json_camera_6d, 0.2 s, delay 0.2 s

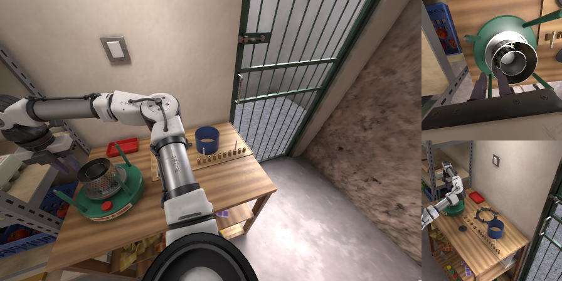R -481 96 484, 1 73 69, 92 -28 28, 23. Base. Camera 616, 0 -73 -68
{"arm": {"position": [-0.481, 0.096, 0.484], "rotation": [-0.394, -0.627, 0.671, 0.919, -0.277, 0.281], "gripper": 0.023}, "base": [0.000, 0.000, 0.000]}

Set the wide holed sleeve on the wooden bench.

{"arm": {"position": [-0.481, 0.098, 0.486], "rotation": [-0.397, -0.630, 0.668, 0.918, -0.275, 0.286], "gripper": 0.015}, "base": [0.000, 0.000, 0.000]}
